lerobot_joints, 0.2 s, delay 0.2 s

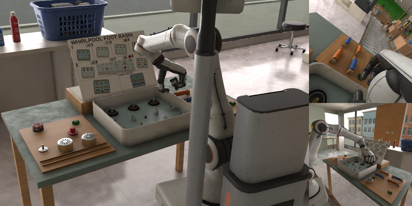R joints -8 17 94 -69 91 77, 624 -75 94, -2 -7 -100, 12 -99 7, 15, tips 24 41 155, 24 93 156, 9 62 105, -14 58 93, -30 56 83. Torso joints 347. Base. Camera -795 582 754, 84 -34 -42, -36 -93 2
{"j1.pos": -7.8, "j2.pos": 16.7, "j3.pos": 94.3, "j4.pos": -69.3, "j5.pos": 90.9, "j6.pos": 76.5, "grip.pos": 11, "thumb_x.pos": 24.0, "thumb_y.pos": 40.8, "thumb_z.pos": 154.6, "index_x.pos": 24.4, "index_y.pos": 92.9, "index_z.pos": 156.2, "middle_x.pos": 8.9, "middle_y.pos": 61.5, "middle_z.pos": 105.2, "ring_x.pos": -13.7, "ring_y.pos": 57.5, "ring_z.pos": 93.3, "little_x.pos": -30.4, "little_y.pos": 56.0, "little_z.pos": 83.3, "t1.pos": 347.0, "forward.pos": 0.0, "left.pos": 0.0, "turn_left.pos": 0.0}

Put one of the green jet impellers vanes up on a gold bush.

{"j1.pos": 1.3, "j2.pos": 20.0, "j3.pos": 90.9, "j4.pos": -71.2, "j5.pos": 98.0, "j6.pos": 76.8, "grip.pos": 18, "thumb_x.pos": 24.0, "thumb_y.pos": 33.7, "thumb_z.pos": 155.1, "index_x.pos": 23.7, "index_y.pos": 99.3, "index_z.pos": 156.7, "middle_x.pos": 8.8, "middle_y.pos": 61.6, "middle_z.pos": 105.3, "ring_x.pos": -13.8, "ring_y.pos": 57.6, "ring_z.pos": 93.4, "little_x.pos": -30.3, "little_y.pos": 56.0, "little_z.pos": 84.4, "t1.pos": 346.9, "forward.pos": 0.0, "left.pos": 0.0, "turn_left.pos": 0.0}
